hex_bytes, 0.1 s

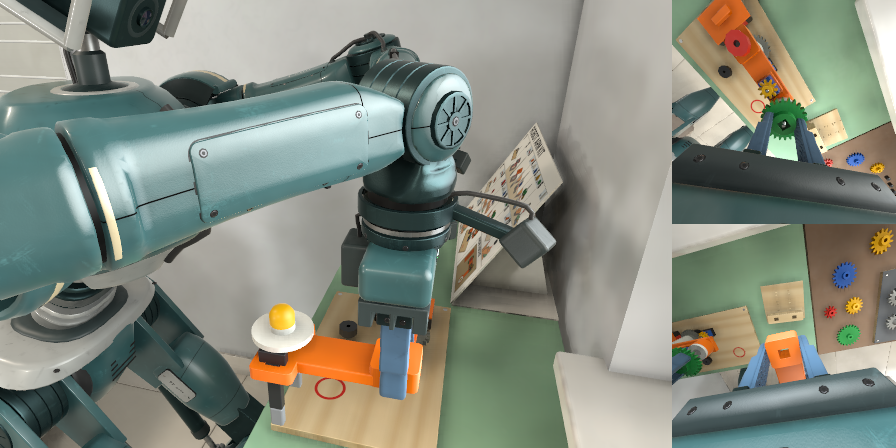R 50 275 317, 0 100 0, -25 0 -97, 39. L 85 314 517, 0 100 1, 47 1 -88, 31. Base. Camera 1253, 0 42 91, 100 0 0

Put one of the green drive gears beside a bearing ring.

800800800800800800BBA80080081A800800800CD6800800800
